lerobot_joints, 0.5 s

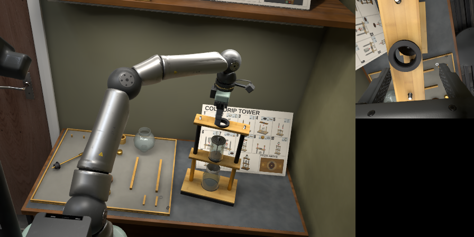R joints 5 48 -71 70 45 90 34, 492 -381 1185, 0 0 -100, -98 20 0, 72. Torso joints 586. Base. Camera -553 -210 1910, 81 -2 -59, 4 -100 8
{"j1.pos": 4.6, "j2.pos": 48.3, "j3.pos": -71.1, "j4.pos": 69.9, "j5.pos": 45.0, "j6.pos": 89.9, "j7.pos": 34.2, "grip.pos": 65, "t1.pos": 586.4, "forward.pos": 0.0, "left.pos": 0.0, "turn_left.pos": 0.0}

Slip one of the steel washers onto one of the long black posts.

{"j1.pos": -16.2, "j2.pos": 39.6, "j3.pos": -81.7, "j4.pos": 93.3, "j5.pos": 39.6, "j6.pos": 82.1, "j7.pos": 30.9, "grip.pos": 59, "t1.pos": 586.7, "forward.pos": 0.0, "left.pos": 0.1, "turn_left.pos": 0.0}
